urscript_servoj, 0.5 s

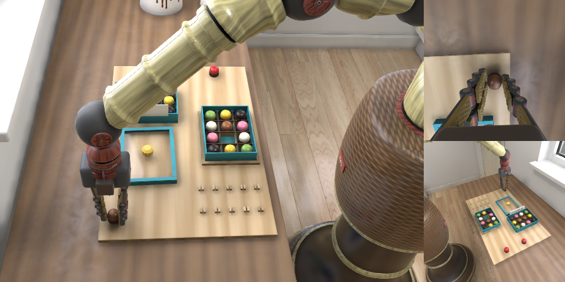R joints -17 53 18 60 0 48 -80, 747 217 832, 0 0 -100, 99 11 0, 27. Torso joints 259. Base. Camera 572 798 1722, -3 -68 -74, -100 -4 7
servoj([-0.2923, 0.9277, 0.3109, 1.0547, -0.0004, 0.8413, -1.3903])
rq_move(204)
set_torso([0.259])
set_base([0.000, 0.000, 0.0000])

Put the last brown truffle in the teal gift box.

servoj([-0.2328, 0.6756, 0.4053, 1.3121, 0.0003, 0.7419, -1.4500])
rq_move(207)
set_base([0.000, 0.000, -0.0001])
